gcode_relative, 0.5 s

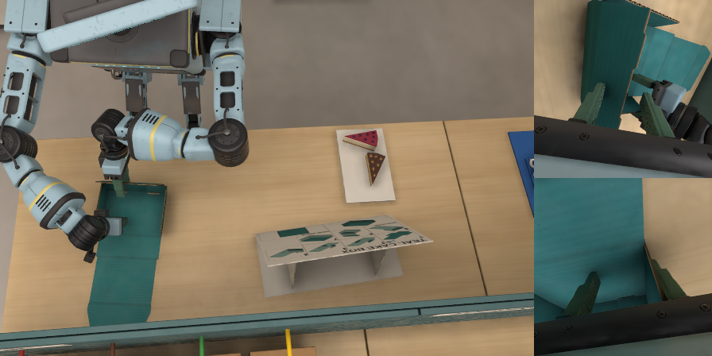R 523 -72 758, -43 -1 -90, 1 -100 1, 69. L 451 -21 868, 42 0 -91, 91 -2 42, 51. Base. Camera 904 338 2090, -37 4 -93, -2 100 5

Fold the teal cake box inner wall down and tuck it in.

T1 G91 G1 X0.0 Y0.0 Z0.0 A0.0 B0.0 C0.0 S69.7
T2 G91 G1 X9.6 Y-0.1 Z-6.3 A0.1 B2.3 C0.4 S50.4
